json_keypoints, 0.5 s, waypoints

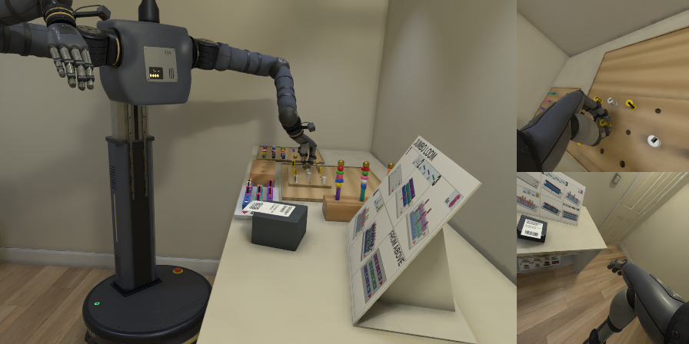R 415 -400 351, 0 0 -100, 98 -18 0, 96, tips 15 -30 113, 21 123 113, 4 124 114, -13 124 110, -29 118 91. L 415 470 41, 0 0 -100, -9 -100 0, 3, tips 15 -37 124, 23 -55 125, 6 -56 126, -10 -40 63, -21 -39 57. Base. Camera 1311 -761 410, -66 70 -26, 72 69 4
{"right": {"points": [415.0, -399.4, 471.3, 358.0, -389.4, 351.3, 472.1, -410.0, 351.4], "thumb": [14.9, -29.9, 112.7], "index": [21.3, 122.9, 113.3], "middle": [4.2, 124.0, 114.4], "ring": [-12.6, 124.1, 110.0], "little": [-28.9, 118.4, 91.1]}, "left": {"points": [414.8, 470.8, 161.2, 413.6, 458.9, 41.2, 415.8, 482.1, 41.1], "thumb": [15.3, -37.0, 123.8], "index": [23.5, -54.8, 125.4], "middle": [6.0, -55.9, 125.6], "ring": [-9.6, -40.3, 63.3], "little": [-21.1, -39.0, 57.3]}, "base": [0.0, 0.0, 0.000]}

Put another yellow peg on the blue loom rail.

{"right": {"points": [414.9, -399.8, 471.3, 357.9, -389.8, 351.2, 472.1, -410.4, 351.3], "thumb": [14.8, -30.2, 112.5], "index": [21.3, 123.4, 112.8], "middle": [4.3, 123.5, 114.2], "ring": [-12.5, 123.9, 110.5], "little": [-29.2, 119.6, 89.8]}, "left": {"points": [418.3, 457.4, 218.3, 416.4, 447.2, 98.4, 420.2, 466.9, 98.3], "thumb": [15.2, -41.9, 122.9], "index": [22.8, -52.0, 124.3], "middle": [5.8, -51.7, 123.5], "ring": [-9.5, -41.2, 58.7], "little": [-21.1, -40.1, 53.3]}}
